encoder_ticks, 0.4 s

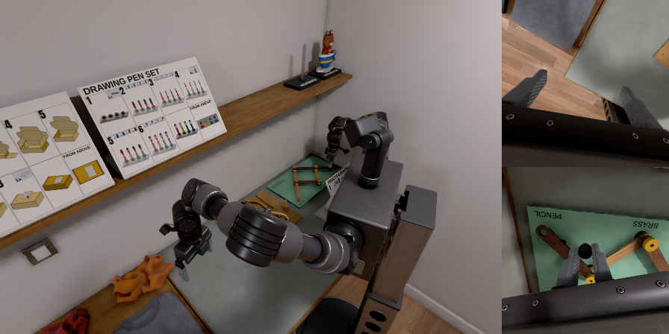R joints 100 88 -121 84 -70 3 84, 325 -688 109, -1 0 -100, -3 100 0, 20. L joints -20 140 21 107 -66 41 134, 447 448 430, 0 0 -100, 0 -100 0, 110. Torso joints 778. Base. Camera 7 826 1201, 42 -69 -59, -87 -49 -4
3185,3047,676,3003,1251,2078,3009,20,1816,3635,2282,3260,1300,2511,3573,110,778,0,0,2048

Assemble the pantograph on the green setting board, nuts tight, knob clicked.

3163,3053,680,2888,1266,2118,2913,1,1815,3636,2282,3260,1300,2511,3572,110,778,0,0,2048
